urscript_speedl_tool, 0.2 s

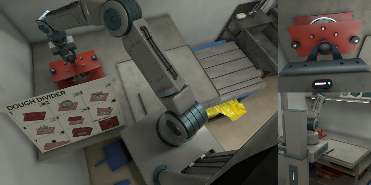R -348 658 513, 0 100 0, 91 0 41, 40. Base. Camera 809, 2 90 43, 100 -2 0

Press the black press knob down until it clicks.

speedl(in_tool([0.000, 0.000, 0.008, 0.00, 0.00, 0.00]), a=5)
rq_move(184)
set_base([0.000, 0.000, 0.00])
